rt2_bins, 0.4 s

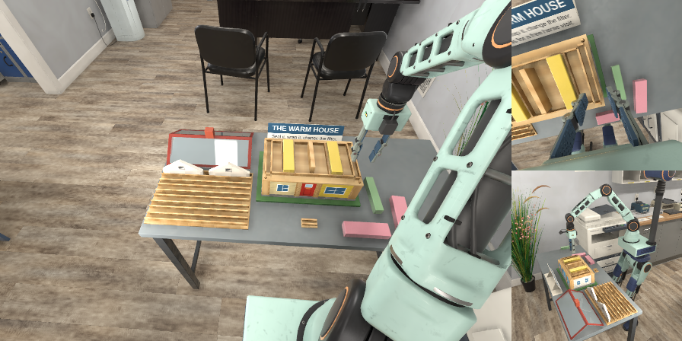R 532 -157 171, -1 0 -100, 1 -100 0, 45. Base. Camera -4 140 730, 63 5 -78, 7 -100 0

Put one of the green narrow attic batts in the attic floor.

0 117 59 128 128 128 128 173 128 128 128
